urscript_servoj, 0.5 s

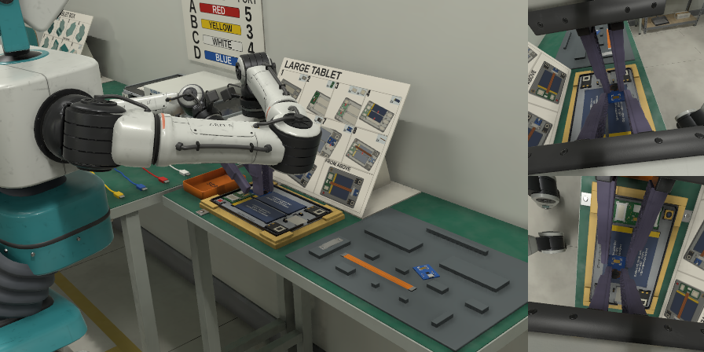R joints 74 32 -70 95 77 -102 -22, 482 -145 73, 0 0 -100, 99 -15 0, 16. L joints 60 18 -65 77 -78 61 -57, 485 -110 71, -12 -81 -57, -99 15 0, 31. Torso joints 282. Base. Camera -445 -1085 654, 65 65 -39, 69 -72 -7
servoj([1.2963, 0.5535, -1.2283, 1.6512, 1.3519, -1.7796, -0.3895]) # right
rq_move(222) # right
servoj([1.0392, 0.3113, -1.1288, 1.3392, -1.3563, 1.0713, -1.0000]) # left
rq_move(193) # left
set_torso([0.282])
set_base([0.000, 0.000, 0.0000])

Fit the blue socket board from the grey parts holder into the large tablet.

servoj([1.2895, 0.6853, -1.1902, 1.6891, 1.3758, -1.7917, -0.4566]) # right
servoj([1.0388, 0.3433, -1.1184, 1.3402, -1.3422, 1.0941, -1.0243]) # left
rq_move(203) # left
set_base([0.000, 0.000, 0.0001])
